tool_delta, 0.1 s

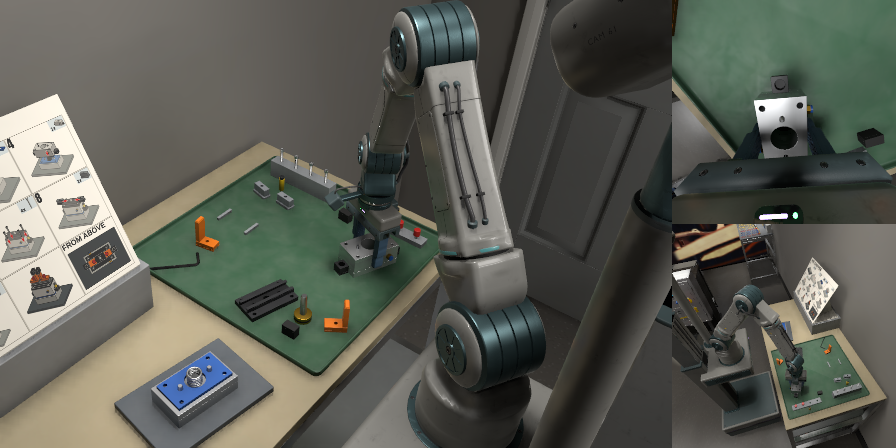R 134 889 1054, 0 100 0, -53 0 85, 56. Base. Camera 922, 5 62 79, 100 -8 0

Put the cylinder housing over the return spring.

R499499484500500500490 B500500500
